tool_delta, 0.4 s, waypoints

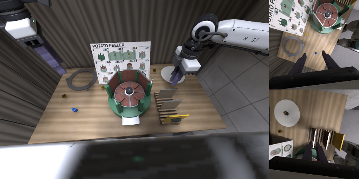R 210 380 309, 0 100 0, 6 0 -100, 18. L -312 256 294, 0 100 0, 56 0 -83, 70. Base. Head -3 56. Camera 600, 0 83 56, 100 0 0

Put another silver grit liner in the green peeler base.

R503500621500500499500 L500500499 B500500500 E500500
